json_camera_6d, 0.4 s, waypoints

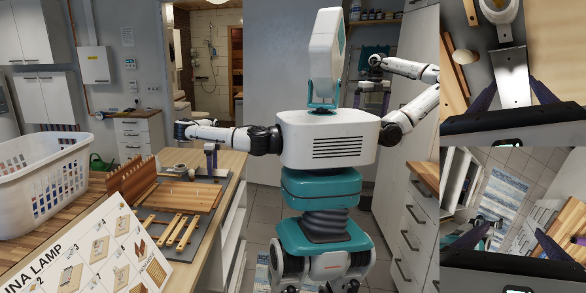R 719 -145 1344, 3 94 33, 100 -6 7, 128. L -38 129 1500, 3 95 33, 24 -32 91, 89. Base. Camera 647, -3 -94 -33
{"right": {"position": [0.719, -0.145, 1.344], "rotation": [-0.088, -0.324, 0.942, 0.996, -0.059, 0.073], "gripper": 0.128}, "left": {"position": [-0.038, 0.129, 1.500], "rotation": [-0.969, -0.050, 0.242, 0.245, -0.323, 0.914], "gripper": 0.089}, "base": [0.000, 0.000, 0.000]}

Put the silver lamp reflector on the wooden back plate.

{"right": {"position": [0.719, -0.145, 1.344], "rotation": [-0.089, -0.324, 0.942, 0.996, -0.059, 0.073], "gripper": 0.128}, "left": {"position": [-0.045, 0.087, 1.475], "rotation": [-0.969, -0.050, 0.241, 0.244, -0.324, 0.914], "gripper": 0.081}, "base": [0.000, 0.000, 0.000]}
